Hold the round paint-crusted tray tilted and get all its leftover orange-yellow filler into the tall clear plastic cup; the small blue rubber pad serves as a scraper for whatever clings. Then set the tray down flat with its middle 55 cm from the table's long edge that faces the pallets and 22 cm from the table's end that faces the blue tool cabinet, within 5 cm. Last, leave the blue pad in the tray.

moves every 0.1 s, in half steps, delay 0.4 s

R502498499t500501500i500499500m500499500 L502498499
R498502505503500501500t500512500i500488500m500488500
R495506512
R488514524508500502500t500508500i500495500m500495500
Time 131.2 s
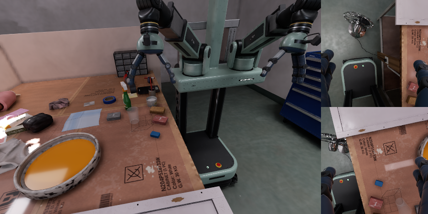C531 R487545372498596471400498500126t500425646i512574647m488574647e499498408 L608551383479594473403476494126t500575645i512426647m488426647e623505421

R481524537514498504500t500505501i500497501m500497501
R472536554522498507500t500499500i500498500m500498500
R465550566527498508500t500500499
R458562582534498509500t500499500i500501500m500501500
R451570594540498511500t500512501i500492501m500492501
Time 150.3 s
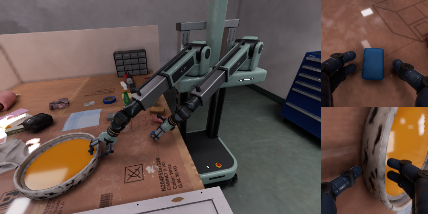C531 R409641379437577489425436486041t500470645i512528647m488528646e465586403 L482645418436573525536500593060t500539646i512462646m488462646e539591418

Rt500505500i500495500m500496500 Lt500494500i500506501m500506501
Lt500488500i500512501m500512501
Ri500495500m500496500 Lt500488500i500512500m500512500
Rt500505500i500495500m500496500 Lt500488500i500513500m500513500
Rt500505500i500495500m500496500 Lt500491500i500509500m500509500
Rt500505500i500495500m500496500 Lt500493498i500506499m500506499
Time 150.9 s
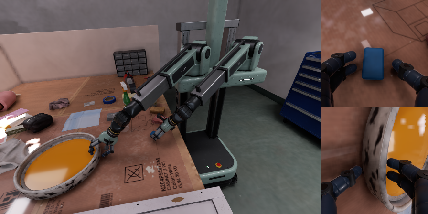C531 R409642379437577489425436486038t500472645i512527647m488527646e465586403 L482645418436573525536500593056t500537646i512464647m488464647e539591418

Rt500505500i500495500m500496500 Lt500485494i500510496m500512496
Rt500505500i500495500m500496500 Lt500476490i500517494m500519493
Rt500505500i500495500m500496500 Lt500477490i500516494m500520493
Rt500505500i500495500m500496500 Lt500477490i500516495m500522492
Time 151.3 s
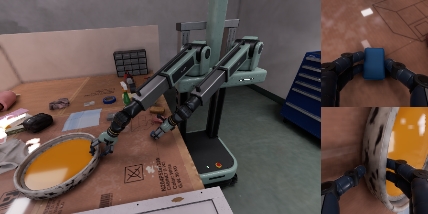C531 R409642379437577489425436486026t500478645i512521647m488522646e465586403 L482645418436573525536500593032t500525646i512477647m488475647e539591418

Rt500499500i500495500m500496500 Lt500481493i500514496m500519494
Rt500499500i500500499m500496501 Lm500520493
Ri500500499m500496500 Lt500480492i500515495
Rm500495500 Lt500477491i500516495m500522492
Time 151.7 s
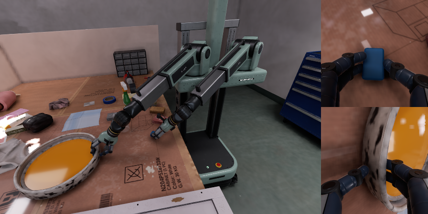C531 R409642379437577489425436486017t500483646i512516647m488518646e465586403 L482645418436573525536500593028t500522645i512479646m488476647e539591418

Rm500494500
Rt500505498i500497499m500497499
Rt500514494i500490496m500491495 Lm500523492
Rt500522490i500483493m500485492
Rt500523489i500481492m500482491
Rt500521490
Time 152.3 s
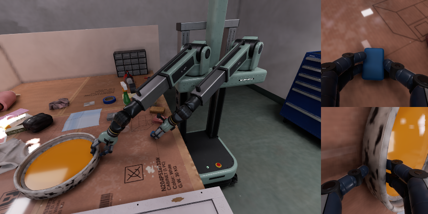C531 R409642379437577489425436486015t500482646i512516647m488512647e465586403 L482645418436573525536500593028t500522645i512479646m488475647e539591418

hold
R503492501
hold
hold
R503488501 L504492500
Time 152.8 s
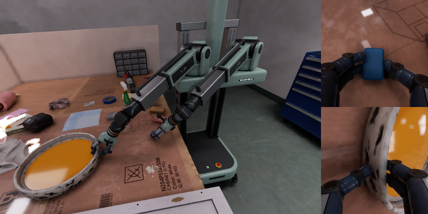C531 R409642379437577489424436487009t500486644i512514646m488512646e465586403 L482645418436573525536500593028t500522645i512479646m488476647e539591418

R503482501 L506484499
R503472501 L510468497
R503460501 L512452493
R503444501 L518436488500498500500
R504426500 L525426480500496500500
R504408500 L533424464500494500500
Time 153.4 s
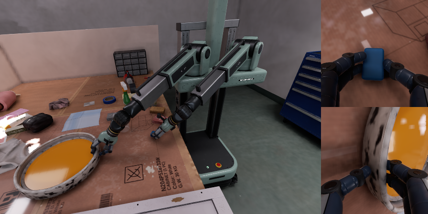C531 R409641379437577489424436486009t500486644i512514646m488512646e465585403 L482645418436573525536500593027t500522645i512479646m488475647e539591418

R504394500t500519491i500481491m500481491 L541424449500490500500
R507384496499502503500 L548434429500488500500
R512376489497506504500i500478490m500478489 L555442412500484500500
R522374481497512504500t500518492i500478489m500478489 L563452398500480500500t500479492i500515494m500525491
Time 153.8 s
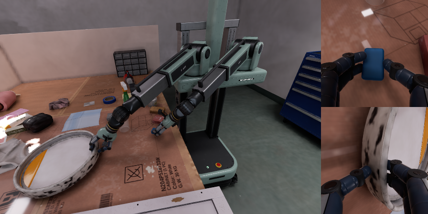C531 R409635379438577489424437486010t500486644i512514647m488512647e465580403 L484637416436573524535500594027t500522645i512479646m488475647e541584418

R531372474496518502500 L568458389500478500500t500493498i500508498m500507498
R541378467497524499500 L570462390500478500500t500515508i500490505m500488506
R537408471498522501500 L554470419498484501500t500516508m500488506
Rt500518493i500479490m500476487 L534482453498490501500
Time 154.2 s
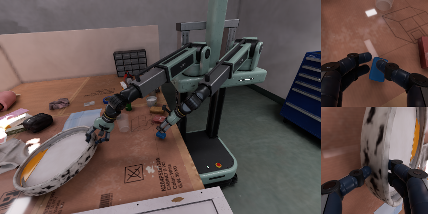C531 R410619379440579490422439487013t500486643i512516648m488515648e465566403 L491626407435573520530499596000t500505639i512491642m488491642e548575412

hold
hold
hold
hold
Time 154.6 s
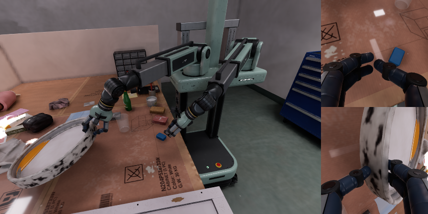C531 R415602375443582495418443495012t500486643i512516647m488515648e467550396 L501620390433573513519499598006t500512643i512488645m488488645e557570402

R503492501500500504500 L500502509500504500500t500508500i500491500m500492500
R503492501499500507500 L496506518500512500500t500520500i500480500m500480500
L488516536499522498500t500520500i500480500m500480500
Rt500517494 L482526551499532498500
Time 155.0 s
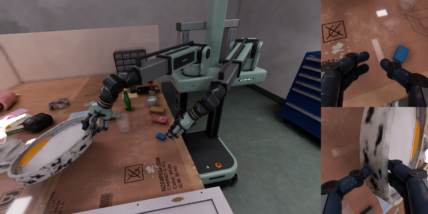C531 R416599373444582497418443498012t500486643i512515647m488515648e468548394 L502620388433573512517500599017t500518646i512484646m488483647e558570401

R504492503499500512500 L475534568499542498500i500493500
L470542580500550500500
R503492501499500512500 L468542581501552502500
R503492501 L472538574501548502500
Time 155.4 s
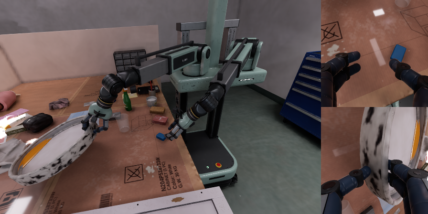C531 R416599373445583497417445498012t500486643i512515647m488515648e467547394 L501621391434574516523500597052t500536646i512466647m488466647e557570401

Ri500478489m500475486 L479530559501538502500
Rt500517494m500476487 L487520543501528502500
L494510526
L496504514
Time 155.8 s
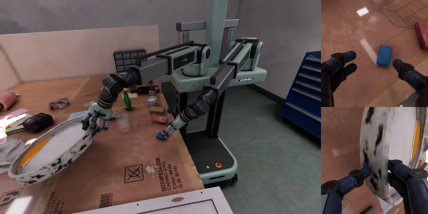C531 R416599374444583497417444498012t500486643i512515647m488515648e468548394 L496628403440574531547500588059t500539646i512462647m488463647e550575402

hold
hold
hold
L501504502
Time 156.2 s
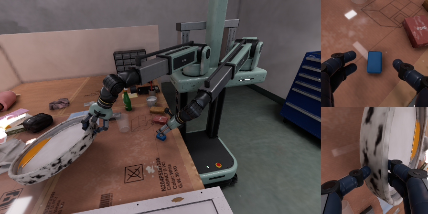C531 R416599373444583497417444498012t500486643i512515647m488515648e468548394 L494631410445573540559500580059t500539646i512462647m488463647e544579403

L499512503
Rt500516495m500475486 L497528506
L493540508
L491550509
L490552510
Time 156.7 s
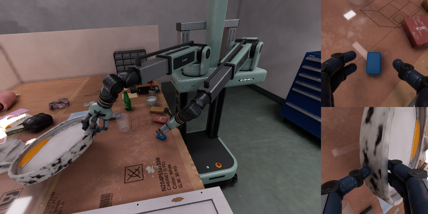C531 R416599374444583497417444498012t500486643i512515647m488515648e468548394 L494632410445573541560500580059t500539646i512462647m488463647e544580403

L491548509
L493540508
L496526505
L497518504
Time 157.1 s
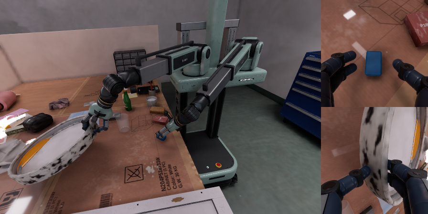C531 R416599374444583497417444498012t500485644i512515647m488514648e468548394 L493637411445573541560500580059t500539646i512462647m488463647e543585404

hold
hold
hold
L503498501
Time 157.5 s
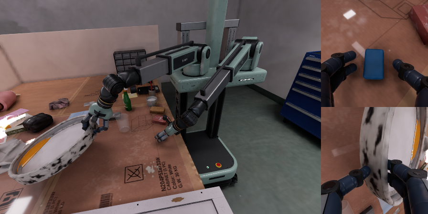C531 R416599374444583497417444498012t500485644i512515647m488514648e468548394 L491644412445573541560500580059t500539646i512462647m488463647e541591404

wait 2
Lt500488500i500512500m500512500
hold
Lt500488500i500512500m500512500
Ri500478488m500475485 Lt500487500i500513500m500513500
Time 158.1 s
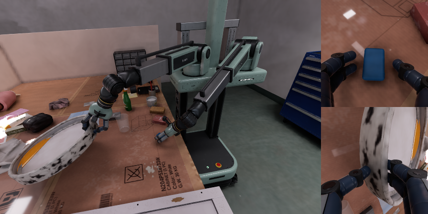C531 R416599374444583497417444498012t500485644i512515647m488514648e468548394 L491645412445573541560500580059t500539646i512462647m488463647e541592405

Lt500496499i500503499m500503499
Lt500489496i500508497m500508497
Lt500480492i500513495m500515495
Lt500476490i500517494m500519493
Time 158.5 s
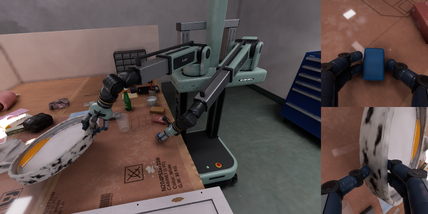C531 R416599374444583497417444498012t500485644i512515647m488514648e468548394 L491646412445573541560500580036t500527646i512474647m488474647e541592405

Lm500520493
Lt500480492i500514496m500520494
Lt500485495i500510498m500516495
hold
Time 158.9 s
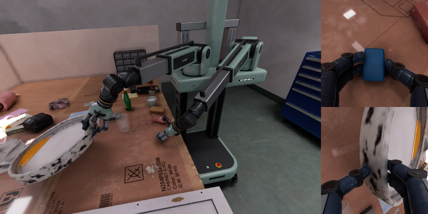C531 R416599374444583497417444498012t500485644i512515647m488514647e468548394 L491645412445573541560500580029t500523645i512479645m488476646e541592405

Lt500484494i500511497m500517494
Lt500481493i500513496m500519494
Lt500479492i500515496m500521493
R506490499498502510500i500478488m500474485 L503494501t500478491i500515495m500522492
R512484496498504510500 L504488500
R519474490499510507500 L507474496
R529460482498516505500 L511458494t500481493i500512496m500519494
R540448474496522502500 L516440487
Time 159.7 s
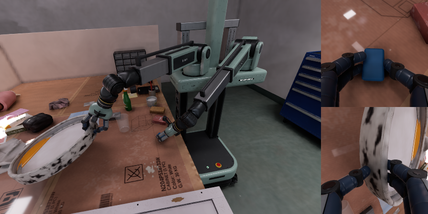C531 R416599374444583497417444498012t500485644i512515647m488514647e468548394 L491645412445573541560501580028t500522645i512479646m488476647e541592405

R551434464496528500500 L523428479502498499500
R561422458496534497500 L530420463500494500500
R568410450495540496500 L541420449500490500500
R575402446497544495500 L551426430500486500500
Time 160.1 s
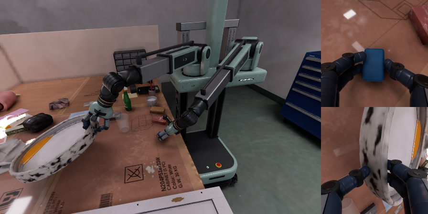C531 R419596372445584500417445502012t500485644i512515647m488514647e469546392 L492642412445573541560500580028t500522645i512479646m488476647e542589404

R579398444496546493500 L560434413500484500500
R578400447496548493500 L568442398500480500500
R575406453496548493500m500473484 L575448390500478500500
R569416463497548495500 L580452387500476500500
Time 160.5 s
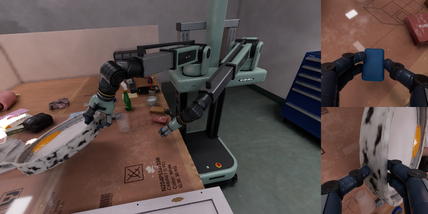C531 R428586365451587507415451519012t500485644i512515647m488514647e472536383 L496630406444573539557500582028t500522645i512479646m488476647e546580401

R561426474497548495500 L585454388500476500500
R551438489496548497500 L589456391500476500500
R541450501496548497500 L593458394500476500500
R531464515495548498500 L599462397500476500500
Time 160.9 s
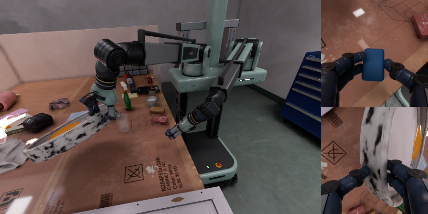C531 R439572357462591515419459541012t500485644i512515647m488514647e476522371 L506622390440573533548500587028t500522645i512479646m488476647e555572392

R523474526495548498500 L604466401500474500500
R516482534496548500500 L610472405500474500500
R514484538496548500500 L616480411500474500500
R514486538497546499500 L621486417500476500500
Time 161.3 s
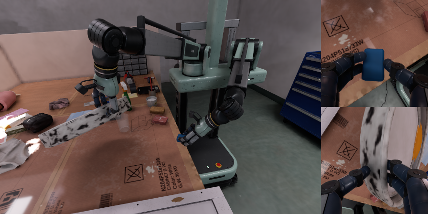C531 R447563355471594520430465562012t500485644i512514647m488513647e477512365 L519615373437573525537500593028t500522645i512479646m488476647e568567381

R513488536497544499500 L627490423498476501500
R511488533499540498500 L631494427498474501500
R509490529500534500500 L634496433500474500500
R508490523501526502500 L634498437500474500500
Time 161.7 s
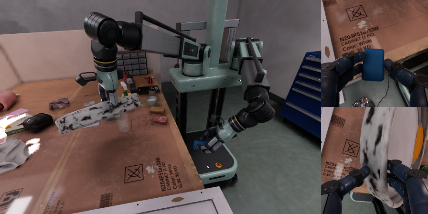C531 R450562360480596521447472580012t500485644i512514647m488513647e475509368 L536612358434573516524500597028t500522645i512479646m488476647e583563373

R507490517504518503500 L633498443500476500500m500520493
R506490511504512503500 L625498449500478500500
R506490506507506501500 L611498457500480500500
R504492503511502499500 L589498466499484498500
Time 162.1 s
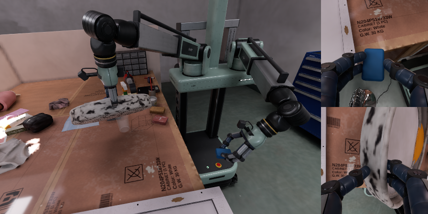C531 R451561365488597520464477590012t500485644i512514647m488513647e473508372 L556611347432573507510500599028t500522645i512479646m488476647e600563367

L566498476499488498500
R501492502511500499500 L544496485499492498500
R503492501512500501500
hold
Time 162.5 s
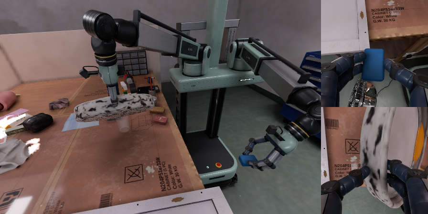C531 R452561367490597520470478593012t500485644i512514647m488513647e472508375 L574611338431573499499500600028t500522645i512479646m488476647e617563364

R503492501510500502500 L506498499
hold
L503498501
hold
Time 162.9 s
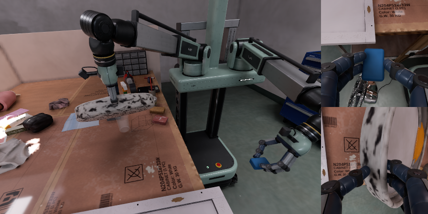C531 R452561367491597522470476592012t500485644i512514647m488513647e471508374 L581611336432573496495500600028t500522645i512479646m488476647e623562363

hold
hold
R504494503
Ri500477487m500475485 L502498504
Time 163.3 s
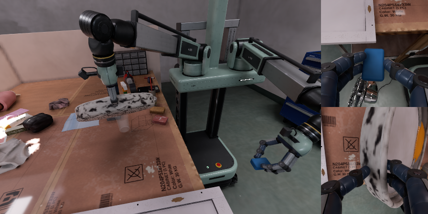C531 R452561367492597523470476592012t500485644i512514647m488513647e471508373 L581611336432573496494500600028t500522645i512479646m488476647e624562363

hold
hold
hold
hold
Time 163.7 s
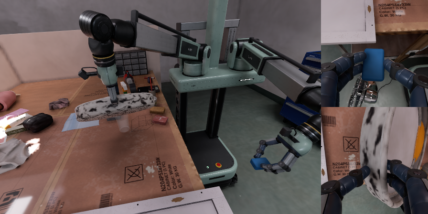C531 R452561367492597523470476592012t500485644i512514647m488513647e471508373 L581611336432573496494500600028t500522645i512479646m488476647e624562363

hold
hold
hold
R502494504505500502500
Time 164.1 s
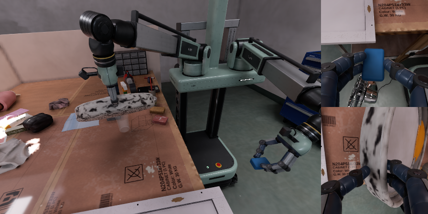C531 R452561367492597523470476592012t500485644i512514647m488513647e471508373 L581611336432573496494500600028t500522645i512479646m488476647e624563363

R500494509503500501500
R499492514500500500500
R498486522497500499500
R496480527495500498500
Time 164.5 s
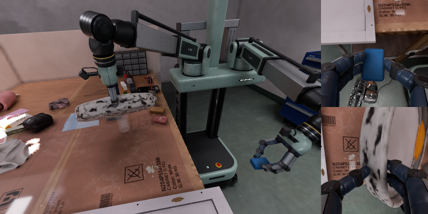C531 R452561367492597523470476592012t500485644i512514647m488513647e471508373 L581611336432573496494500600028t500522645i512479646m488476647e624563363

R494474531489500497500
R491468534489500497500
R492464536486500496500
R492462536489500497500 Lt500482493i500511497m500521492
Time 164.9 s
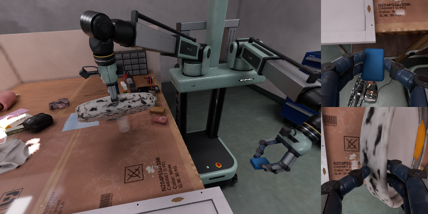C531 R451561369493598519469480593012t500485644i512514647m488513647e470508376 L581611336432573496494500600028t500522645i512479646m488476647e624563363

R493462533489500497500
R494466531492500498500
R494468526492500498500
R494472523495500498500
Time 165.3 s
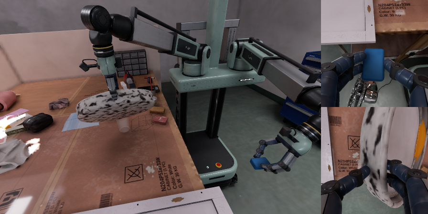C531 R450557374497599510469490594012t500485644i512514647m488513647e468504385 L581611336432573496494500600028t500522645i512479646m488476647e624563363

R495474521496500500500
R496478518497500499500
R498480517
R499482514500500500500
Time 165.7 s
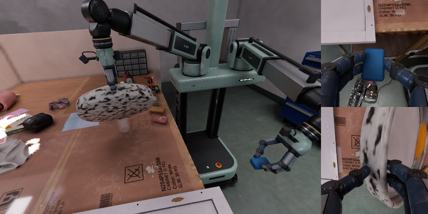C531 R449553378499600502469498595011t500485644i512514646m488513647e466500394 L581611336432573496494500600028t500522645i512479646m488476646e624563363

R499482514500500500500
R499482514498500501500
R499482514500500500500
R498484513500500500500
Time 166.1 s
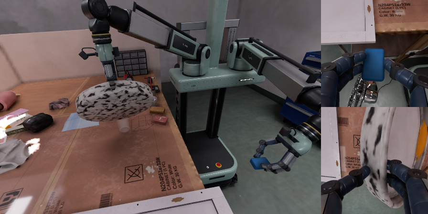C531 R448551381501600497469503595011t500485644i512514646m488513647e464499399 L581611336432573496494500600028t500522645i512479646m488476646e624563363

R499484512500500500500
R499486512500500500500
R499486512500500500500
R499486512500500500500
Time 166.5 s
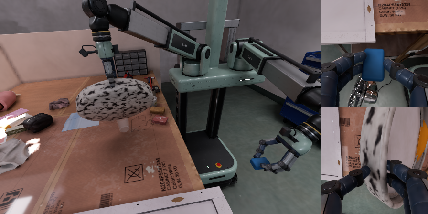C531 R447549382502600494469506595011t500485644i512514646m488513647e463497402 L581611336432573496494500600028t500522645i512479646m488476646e624563363

R499484512500500500500
R499484512498500501500
R499484512
R499486512500500500500
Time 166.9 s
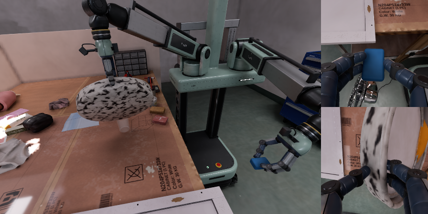C531 R447548384503600492469509595011t500485644i512514646m488513647e462497405 L581611336432573496494500600028t500522645i512479646m488476646e624563363

R499486512500500500500
R499486512500500500500
R499486512500500500500
R499486512500500500500
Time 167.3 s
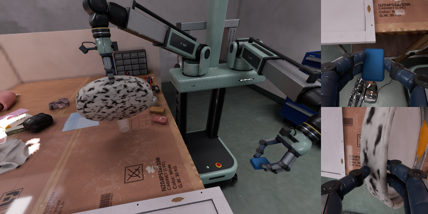C531 R446547385503599489469512594011t500485644i512514646m488513647e462496408 L581611336432573496494500600028t500522645i512479646m488476646e624563363

R499486512500500500500
R499486512500500500500
R499486512498500501500
R499486512
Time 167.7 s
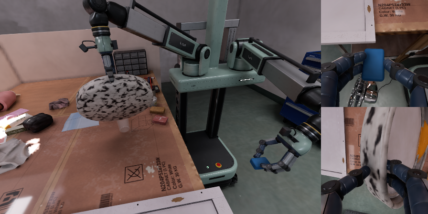C531 R446546387504599486469514594011t500485644i512514646m488513647e461495410 L581611336432573496494500600028t500522645i512479646m488476646e624563363

R498486513500500500500
R499486512500500500500
R499486512497500499500
R499486512
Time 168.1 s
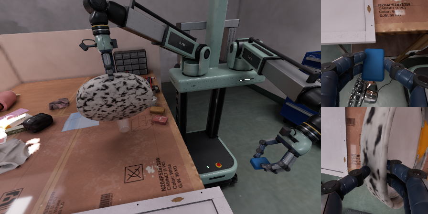C531 R445545388505598483469517594011t500485644i512514646m488513646e460495413 L581611336432573496494500600028t500522645i512479646m488476646e624563363

R498486513498500501500
R498488513500500500500
R499488512500500500500
R499488512500500500500
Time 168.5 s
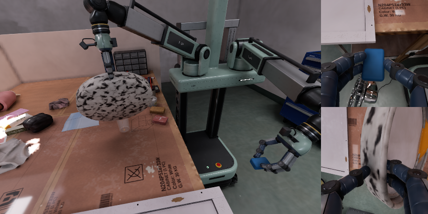C531 R445544390506598481469520593011t500485644i512514646m488512646e459494415 L581611336432573496494500600028t500522645i512479646m488476646e624563363

R499486512498500501500
R499486512498500501500
R499486512497500499500
R499488512
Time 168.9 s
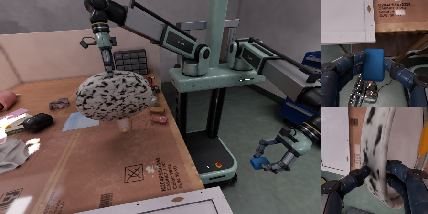C531 R444543392507597478470523592011t500485644i512514646m488512646e459494418 L581611336432573496494500600028t500522645i512479646m488476646e624563363

R499488512499500498500
R498488513500500500500
R498488513498500501500
R499488512498500501500
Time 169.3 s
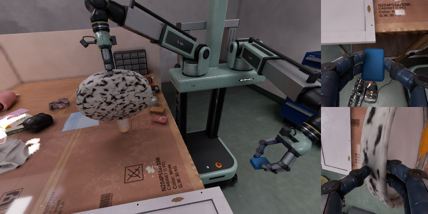C531 R444542393508597475470526592011t500485644i512514646m488512646e458494421 L581611336432573496494500600028t500522645i512479646m488476646e624563363

R499488512497500499500
R499488512
R501488511500500500500
R500490509500500500500
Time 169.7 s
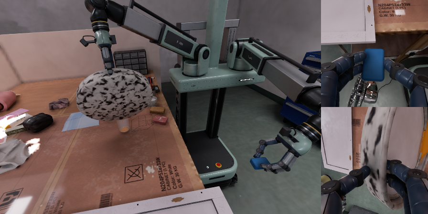C531 R443542395509596473470528591011t500485644i512514646m488512646e457493423 L581611336432573496494500600028t500522645i512479646m488476646e624563363

Lt500483494m500522491
hold
hold
hold
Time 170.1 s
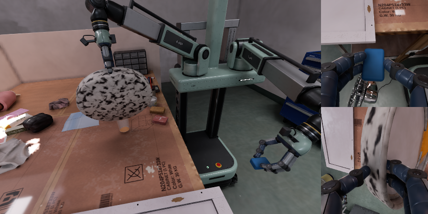C531 R443541396509595471470531590010t500485644i512513646m488512646e456493426 L581611336432573496494500600028t500522645i512479646m488476646e624563363

hold
R504492503503500501500
hold
hold
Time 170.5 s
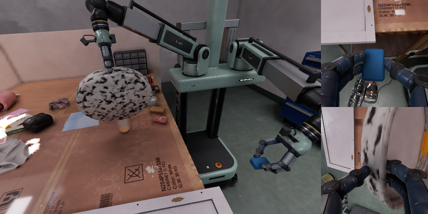C531 R442541396510595470470532590010t500485644i512513646m488512646e456493427 L581611336432573496494500600028t500523645i512480646m488476646e624563363

R502490504
R501490506501500502500
R500490509500500500500
R498488513497500499500
